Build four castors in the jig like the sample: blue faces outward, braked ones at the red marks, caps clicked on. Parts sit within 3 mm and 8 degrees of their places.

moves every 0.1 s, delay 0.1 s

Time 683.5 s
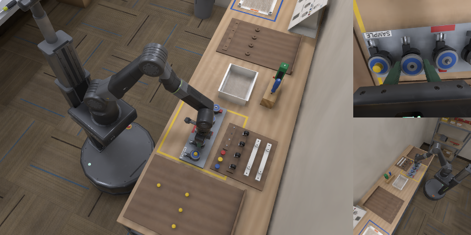C560 R534840409500600500540500592049e480711435

R500506500
R499506501
R499506500500500499514
R499501500500500500512
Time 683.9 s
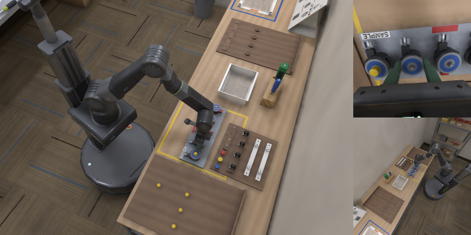C560 R534842409500600499540500592049e481712435

hold
hold
hold
hold
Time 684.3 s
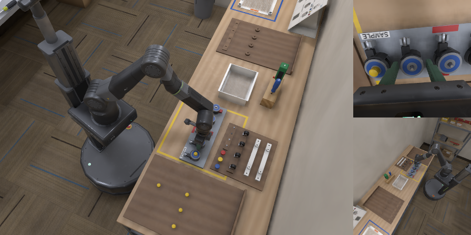C560 R534843409500600500540500592061e481713435

hold
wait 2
R499493499
R499486499
R499479498
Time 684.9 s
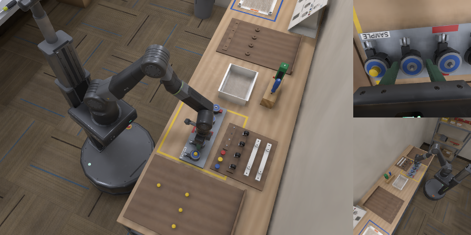C560 R534841409500600500540501592061e480711436

R497475495
R492479481
R488488467
R487494456
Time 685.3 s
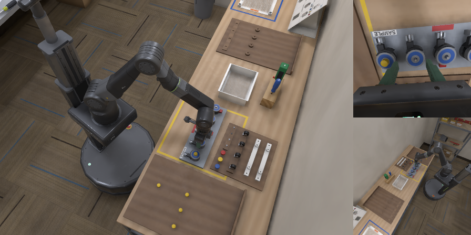C560 R532832403500600500540500592061e474707432

R486497452500500500474
R484499451
R483501452
R483501452
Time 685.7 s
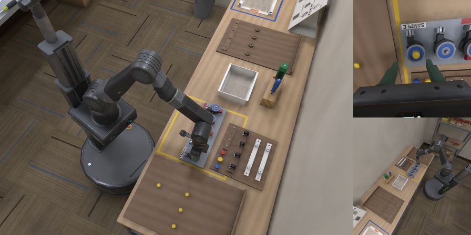C560 R526831382500600500540500592061e472709420

R483500452
R484500451
R485501450
R485507450
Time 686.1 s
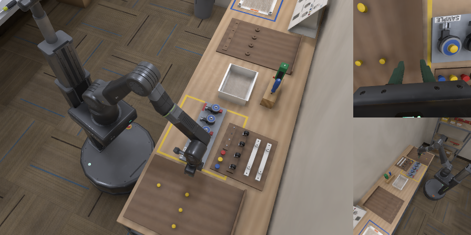C560 R520832360500600500540500592035e470712408

R486514454
R490521466
R494524480
R497520492
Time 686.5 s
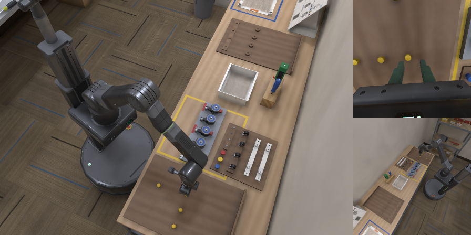C560 R515839343500600500540500592035e472721397

R499513499
R499506501
R499502501
hold
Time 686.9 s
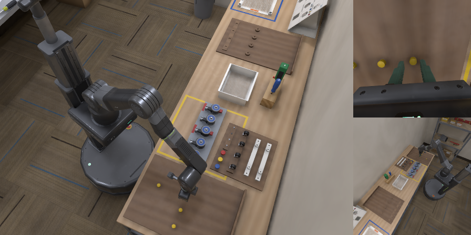C560 R515844342500600500540500592035e473723396

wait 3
R500499501
hold
R500499501
hold
hold
R500505501
R500510501
